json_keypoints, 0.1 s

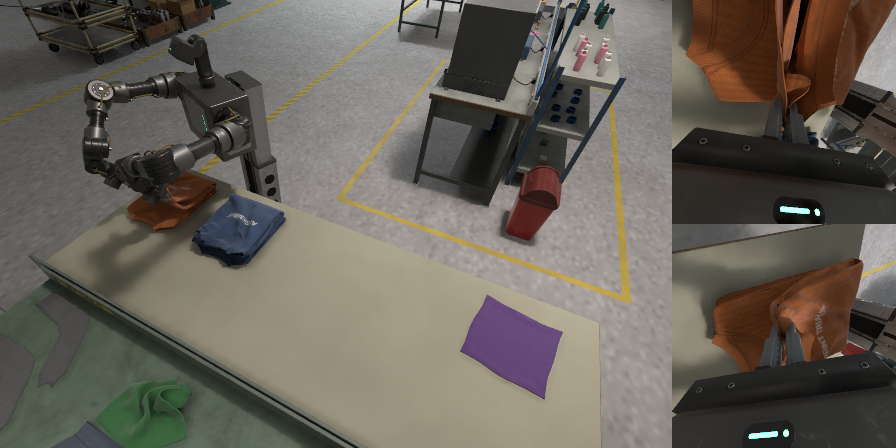R 480 -71 955, -47 -9 -88, -80 -39 46, 8. L 398 120 954, -40 -24 -88, -81 -35 47, 7. Base. Camera 596 1483 2016, -46 -52 -72, -76 64 2
{"right": {"points": [536.5, -60.7, 1060.4, 491.3, -65.6, 948.5, 469.3, -76.4, 961.2]}, "left": {"points": [446.3, 148.4, 1059.5, 387.0, 114.8, 959.8, 408.9, 124.3, 947.3]}, "base": [0.0, 0.0, 0.000]}

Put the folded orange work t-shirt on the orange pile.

{"right": {"points": [545.3, -56.0, 1035.2, 497.4, -63.0, 924.7, 477.9, -72.5, 936.5]}, "left": {"points": [456.5, 152.5, 1034.1, 395.6, 118.1, 935.7, 417.0, 127.3, 922.8]}, "base": [0.2, 0.0, 0.001]}
